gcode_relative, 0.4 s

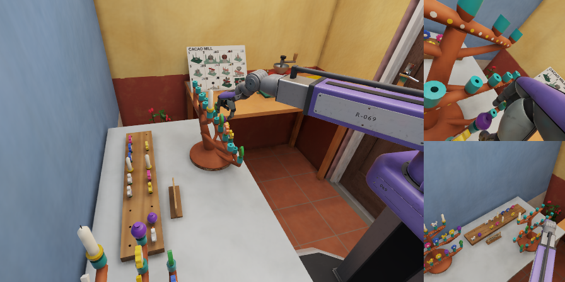R 456 -559 980, 6 -9 -99, 55 -83 10, 26, tips 15 16 122, 15 79 123, 7 36 86, -8 31 78, -18 32 70. Base. Camera 683 267 1468, -17 -78 -60, -98 18 4

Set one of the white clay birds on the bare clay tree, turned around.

G91 G1 X-1.0 Y33.6 Z33.7 A0.0 B0.0 C-1.0 S17.0
M100 (thumb) 0.3 4.1 0.0
M100 (index) -0.2 -6.8 0.0
